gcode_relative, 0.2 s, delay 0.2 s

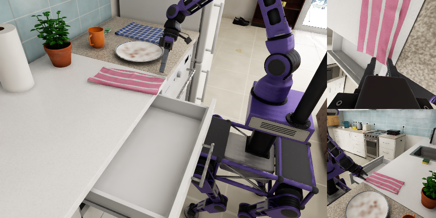R 490 111 953, -1 58 -82, 22 -79 -57, 28. Camera 191 965 1462, 24 -74 -63, -93 -35 6

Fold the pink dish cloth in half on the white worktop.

G91 G1 X5.4 Y7.5 Z3.1 A-3.7 B-2.7 C5.2 S37.8
